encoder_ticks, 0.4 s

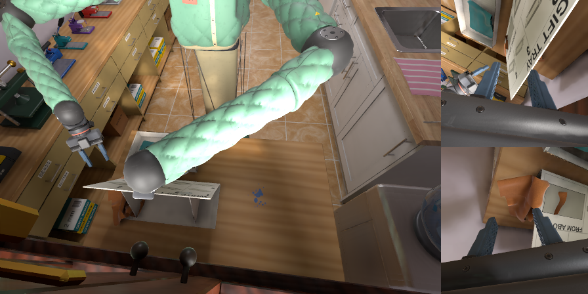R joints 78 69 -99 112 63 -44 20, 760 -375 159, 46 23 -86, -54 84 -7, 55. L joints 90 21 -95 74 119 -74 -36, 882 -68 322, -25 -43 -87, 96 4 -29, 44. Torso joints 828. Base. Camera 1087 207 868, -52 -10 -85, -12 99 -5
2933,2828,917,3323,2762,1547,2275,55,3073,2283,964,2886,3406,1206,1636,44,828,0,0,2048

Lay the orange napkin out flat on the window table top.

2859,2822,961,3371,2549,1565,2563,48,3023,2224,1006,2729,3480,1125,1568,44,829,0,0,2048
